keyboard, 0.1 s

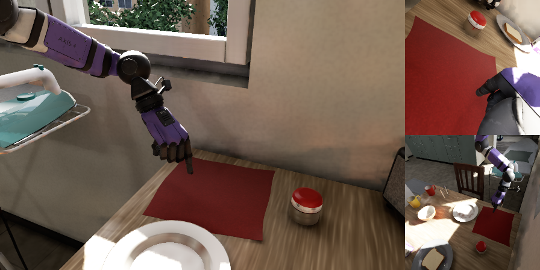R -66 401 628, -6 100 5, 77 7 -64, 65, tips 15 -10 122, 16 103 119, 6 37 87, -9 32 79, -18 32 70. Base. Camera 466, 1 46 89, 100 -2 0

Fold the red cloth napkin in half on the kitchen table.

> a1 f10 s1
